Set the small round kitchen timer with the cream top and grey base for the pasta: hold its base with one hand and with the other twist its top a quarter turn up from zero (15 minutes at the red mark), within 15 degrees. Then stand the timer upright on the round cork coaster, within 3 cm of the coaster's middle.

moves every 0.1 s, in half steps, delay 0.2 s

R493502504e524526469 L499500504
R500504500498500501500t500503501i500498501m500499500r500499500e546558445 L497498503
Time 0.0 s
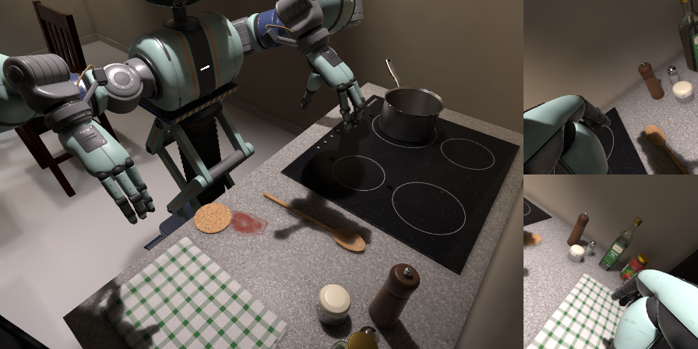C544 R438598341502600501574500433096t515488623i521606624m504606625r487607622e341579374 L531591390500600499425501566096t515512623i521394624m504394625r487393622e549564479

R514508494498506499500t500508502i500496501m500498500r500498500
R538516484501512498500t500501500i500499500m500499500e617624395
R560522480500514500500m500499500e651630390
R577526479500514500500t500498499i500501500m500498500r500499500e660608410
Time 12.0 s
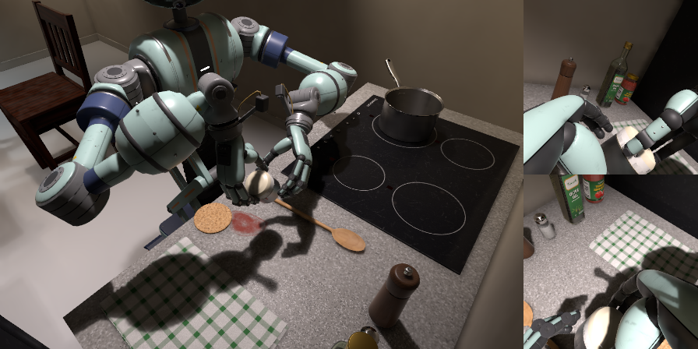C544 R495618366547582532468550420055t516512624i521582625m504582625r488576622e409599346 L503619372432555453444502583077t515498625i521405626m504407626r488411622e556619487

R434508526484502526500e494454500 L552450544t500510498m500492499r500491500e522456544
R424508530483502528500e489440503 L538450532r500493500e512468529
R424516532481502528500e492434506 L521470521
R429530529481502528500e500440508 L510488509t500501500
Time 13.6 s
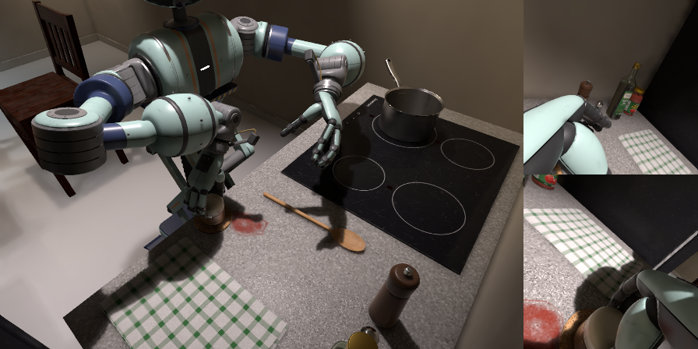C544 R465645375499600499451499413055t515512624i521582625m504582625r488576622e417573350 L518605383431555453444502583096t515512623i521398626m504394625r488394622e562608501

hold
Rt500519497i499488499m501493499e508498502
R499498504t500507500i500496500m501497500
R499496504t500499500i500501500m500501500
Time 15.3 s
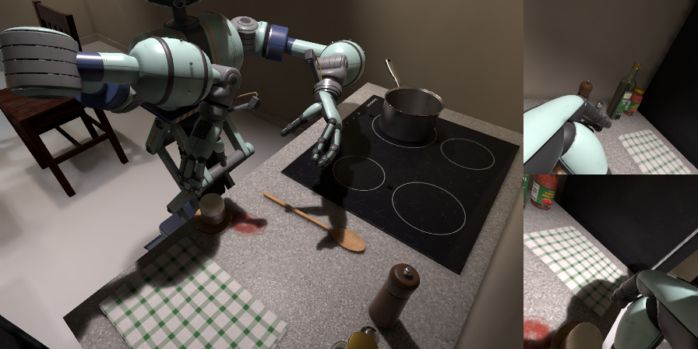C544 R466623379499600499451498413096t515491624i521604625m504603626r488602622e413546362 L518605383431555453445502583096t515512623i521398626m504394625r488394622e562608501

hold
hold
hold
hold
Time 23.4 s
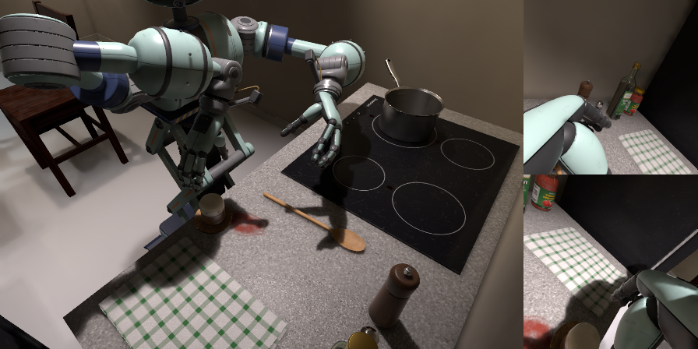C544 R467621379499600499451499413096t515488623i521604625m504606626r488607622e413543364 L518605383431555453444502583096t515512623i521398626m504394625r488394622e562608501

hold
hold
hold
hold
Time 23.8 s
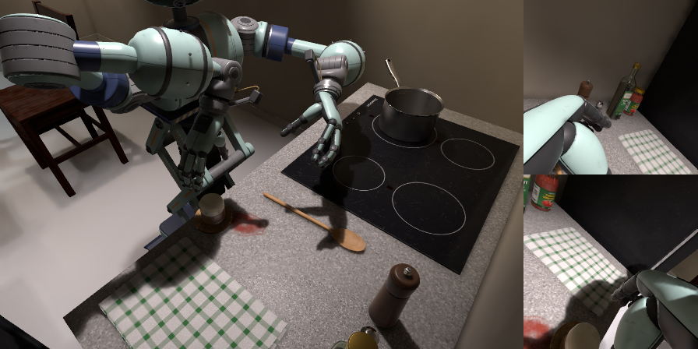C544 R467621379499600499451499413096t515488623i521604625m504606626r488607622e413543364 L518605383431555453444502583096t515512623i521398626m504394625r488394622e562608501

hold
hold
hold
hold
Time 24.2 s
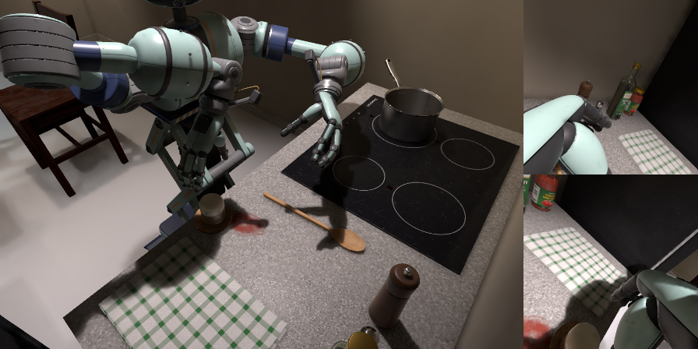C544 R467621379499600499451499413096t515488623i521604625m504606626r488607622e413543364 L518605383431555453444502583096t515512623i521398626m504394625r488394622e562608501

hold
hold
hold
hold
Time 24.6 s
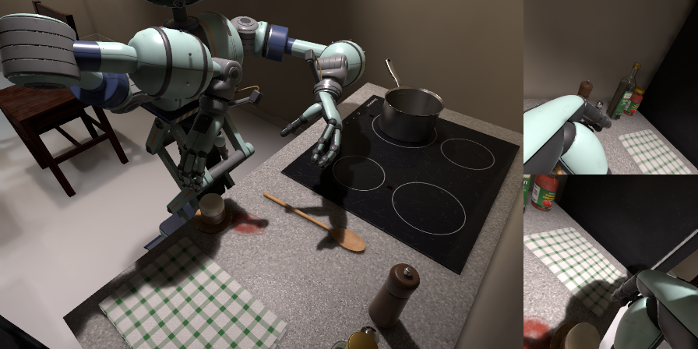C544 R467621379499600499451499413096t515488623i521604625m504606626r488607622e413543364 L518605383431555453444502583096t515512623i521398626m504394625r488394622e562608501

done
